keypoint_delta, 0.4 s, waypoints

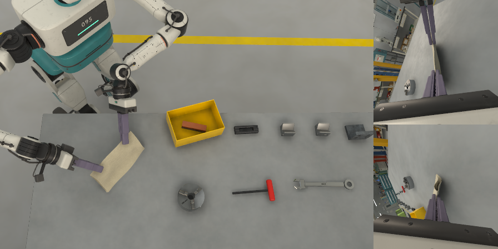R -218 1242 335, 75 66 -6, -57 69 45, 3. L -132 1240 444, 7 59 -80, -57 68 45, 2. Camera 1306, 8 92 38, 100 -8 0

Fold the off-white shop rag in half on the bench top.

R462525530499500500505495495 L461525530507494495501500500
